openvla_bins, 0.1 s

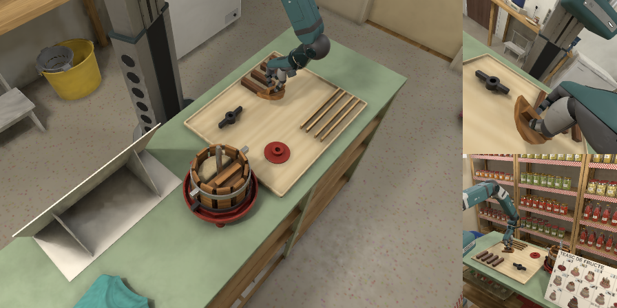R 145 -231 1224, -7 66 74, -67 -58 46, 4, tips 15 34 124, 16 61 125, 7 45 64. Base. Camera 992, 0 -56 -83

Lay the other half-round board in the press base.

120 131 115 113 143 144 0 128 128 128 128 128 128 128 128 128 128 128 128
